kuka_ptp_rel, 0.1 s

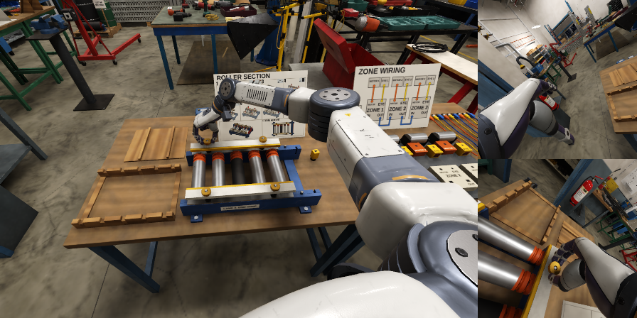R joints 82 32 -95 52 120 -53 -55, 702 -196 139, 1 0 -100, 46 89 0, 23, tips 15 26 124, 24 65 125, 6 64 125, -10 43 56, -22 42 51. L joints 114 97 -74 129 80 -71 34, 441 395 485, 42 0 -91, -91 0 -42, 96, tips 15 12 123, 21 -106 124, 4 -106 125, -13 -107 122, -28 -104 102. Torso joints 792. Base. Camera 121 -37 654, 61 -31 -72, -45 -89 0

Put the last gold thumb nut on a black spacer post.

R: PTP_REL {A1 0.03, A2 0.19, A3 -0.23, A4 0.38, A5 -0.20, A6 0.57, A7 1.23}
R: GRIP(8.5)
R: SET_thumb({thumb_x -0.3, thumb_y 1.0, thumb_z -0.2})
L: PTP_REL {A1 0.00, A2 -0.05, A3 0.01, A4 0.02, A5 -0.02, A6 -0.04, A7 0.05}
